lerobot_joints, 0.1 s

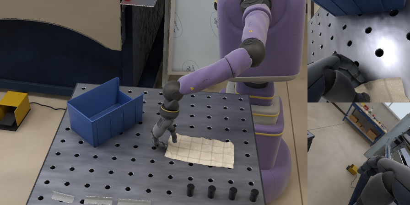R joints 116 3 -67 106 74 -115 95, 412 37 1144, 0 0 -100, 100 0 0, 83, tips 17 -11 104, 26 92 107, 7 92 107. L joints 75 92 -87 69 86 -59 4, 338 734 824, -47 -2 -88, -79 -45 42, 22, tips 17 -21 106, 26 -58 106, 7 -58 106. Torso joints 274. Camera 217 1809 1815, 13 -79 -60, -98 -18 2
{"right_j1.pos": 115.5, "right_j2.pos": 3.5, "right_j3.pos": -67.1, "right_j4.pos": 106.4, "right_j5.pos": 74.4, "right_j6.pos": -115.5, "right_j7.pos": 95.1, "right_grip.pos": 100, "right_thumb_x.pos": 16.7, "right_thumb_y.pos": -10.8, "right_thumb_z.pos": 104.2, "right_index_x.pos": 26.3, "right_index_y.pos": 91.8, "right_index_z.pos": 106.6, "right_middle_x.pos": 7.2, "right_middle_y.pos": 91.8, "right_middle_z.pos": 106.6, "left_j1.pos": 74.7, "left_j2.pos": 92.1, "left_j3.pos": -87.1, "left_j4.pos": 69.1, "left_j5.pos": 85.9, "left_j6.pos": -59.3, "left_j7.pos": 4.2, "left_grip.pos": 26, "left_thumb_x.pos": 16.8, "left_thumb_y.pos": -21.1, "left_thumb_z.pos": 105.6, "left_index_x.pos": 26.3, "left_index_y.pos": -58.4, "left_index_z.pos": 106.5, "left_middle_x.pos": 7.2, "left_middle_y.pos": -58.4, "left_middle_z.pos": 106.5, "t1.pos": 274.1}

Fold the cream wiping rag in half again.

{"right_j1.pos": 115.5, "right_j2.pos": 3.5, "right_j3.pos": -67.0, "right_j4.pos": 106.4, "right_j5.pos": 74.4, "right_j6.pos": -115.5, "right_j7.pos": 95.1, "right_grip.pos": 100, "right_thumb_x.pos": 16.7, "right_thumb_y.pos": -10.7, "right_thumb_z.pos": 104.3, "right_index_x.pos": 26.3, "right_index_y.pos": 91.7, "right_index_z.pos": 106.6, "right_middle_x.pos": 7.2, "right_middle_y.pos": 91.7, "right_middle_z.pos": 106.6, "left_j1.pos": 75.9, "left_j2.pos": 92.6, "left_j3.pos": -85.3, "left_j4.pos": 69.7, "left_j5.pos": 84.9, "left_j6.pos": -62.0, "left_j7.pos": 4.1, "left_grip.pos": 27, "left_thumb_x.pos": 16.8, "left_thumb_y.pos": -20.9, "left_thumb_z.pos": 105.9, "left_index_x.pos": 26.3, "left_index_y.pos": -59.8, "left_index_z.pos": 106.4, "left_middle_x.pos": 7.2, "left_middle_y.pos": -58.9, "left_middle_z.pos": 106.4, "t1.pos": 274.1}
